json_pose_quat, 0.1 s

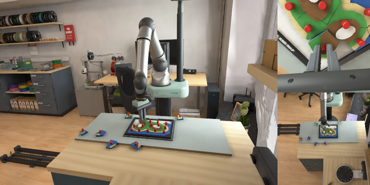R 496 -58 62, 0 -1 -100, 83 -56 0, 11. Base. Camera 1441 170 544, -92 -24 -31, -23 97 -6
{"arm": {"position": [0.496, -0.058, 0.062], "rotation": [0.001, 0.883, 0.470, -0.003], "gripper": 0.011}, "base": [0.000, 0.000, 0.000]}

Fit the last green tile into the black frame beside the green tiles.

{"arm": {"position": [0.497, -0.058, 0.056], "gripper": 0.000}}
